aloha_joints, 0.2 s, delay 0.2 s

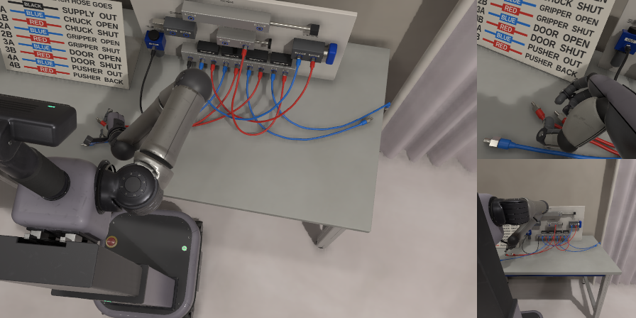R joints 91 22 37 132 -9 66 -8, 336 58 858, 4 61 -79, 100 -7 0, 13, tips 14 22 91, 15 57 91, 6 36 62, -9 34 55. Torso joints 827. Base. Camera -178 -425 2281, 30 4 -95, 9 -100 -2
[1.587, 0.392, 0.642, 2.304, -0.149, 1.159, -0.145, 0.16, 0.014, 0.022, 0.091, 0.015, 0.057, 0.091, 0.006, 0.036, 0.062, -0.009, 0.034, 0.055, 0.827, 0.000, 0.000, 0.000]

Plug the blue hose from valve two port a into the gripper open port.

[1.459, 0.252, 0.602, 2.117, -0.324, 0.998, -0.153, 0.16, 0.014, 0.022, 0.091, 0.015, 0.057, 0.091, 0.006, 0.036, 0.062, -0.009, 0.034, 0.055, 0.827, 0.000, 0.000, 0.000]
